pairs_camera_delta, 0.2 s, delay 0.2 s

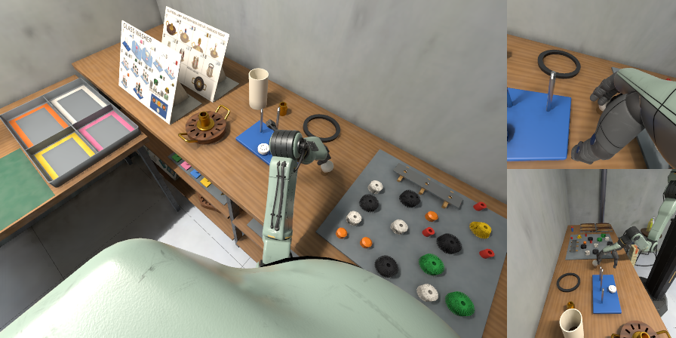R 167 -34 834, -8 37 92, 91 -34 22, 93, tips 20 2 149, 27 113 150, 5 116 150, -16 113 145. Base. Camera 767, 0 -57 -82

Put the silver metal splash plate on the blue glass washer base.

position x=+85 y=+13 z=-43 rotation rx=-2.2 ry=-1.6 rz=-5.5 grip=-25 thumb thumb_x=+0 thumb_y=+12 thumb_z=+0 index index_x=+0 index_y=-13 index_z=+0 middle middle_x=+0 middle_y=-15 middle_z=+0 ring ring_x=+0 ring_y=-12 ring_z=+0 | base forward=+0 left=+0 turn_left=+0.0
